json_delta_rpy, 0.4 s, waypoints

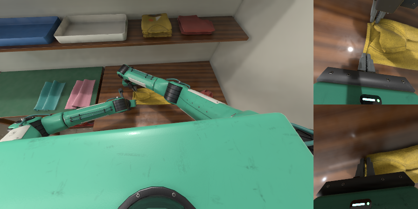R 626 118 775, 2 -14 -99, -7 -99 14, 7. L 500 138 778, 49 -16 -85, -7 -99 15, 2. Base. Camera 116 -4 1487, 44 -5 -89, -11 -99 0

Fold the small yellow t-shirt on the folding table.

{"right": {"position": {"x": -2.2, "y": -9.0, "z": 22.8}, "rotation": {"roll": -0.2, "pitch": -0.1, "yaw": -0.2}, "grip": 0.01}, "left": {"position": {"x": -2.6, "y": -6.1, "z": 23.8}, "rotation": {"roll": 0.4, "pitch": 0.2, "yaw": -0.1}, "grip": 0.01}, "base": {"forward": -0.2, "left": -0.4, "turn_left": 0.0}}
